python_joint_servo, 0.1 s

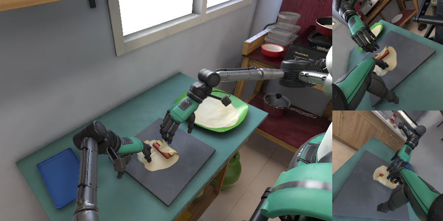R joints 68 42 -69 106 85 -55 -23, 463 -4 61, 2 11 -99, 20 97 11, 81, tips 15 -1 125, 21 95 125, 4 95 125, -13 95 121, -28 95 107. L joints 73 51 -72 87 107 -73 -69, 501 176 29, 1 3 -100, 12 99 4, 92, tips 15 7 125, 24 -100 126, 7 -101 125, -10 -40 66, -21 -39 59. Torso joints 229. Base. Camera 150 411 611, 51 -57 -65, -74 -67 0
right.servo_j([1.195, 0.734, -1.203, 1.854, 1.488, -0.967, -0.410])
right.gripper.move(0.081)
right.move_thumb(0.015, -0.001, 0.125)
right.move_index(0.021, 0.095, 0.125)
right.move_middle(0.004, 0.095, 0.125)
right.move_ring(-0.013, 0.095, 0.121)
right.move_little(-0.028, 0.095, 0.107)
left.servo_j([1.276, 0.892, -1.249, 1.526, 1.865, -1.274, -1.198])
left.gripper.move(0.092)
left.move_thumb(0.015, 0.007, 0.125)
left.move_index(0.024, -0.100, 0.126)
left.move_middle(0.007, -0.101, 0.125)
left.move_ring(-0.010, -0.040, 0.066)
left.move_little(-0.021, -0.039, 0.059)
torso.move(0.229)
base.move(0.000, 0.000, 0.000)

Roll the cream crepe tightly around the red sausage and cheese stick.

right.servo_j([1.195, 0.733, -1.203, 1.853, 1.488, -0.967, -0.410])
right.move_index(0.021, 0.094, 0.125)
right.move_little(-0.028, 0.097, 0.107)
left.servo_j([1.278, 0.893, -1.249, 1.524, 1.862, -1.279, -1.200])
left.move_index(0.024, -0.099, 0.126)
left.move_middle(0.006, -0.099, 0.126)
left.move_ring(-0.010, -0.040, 0.065)
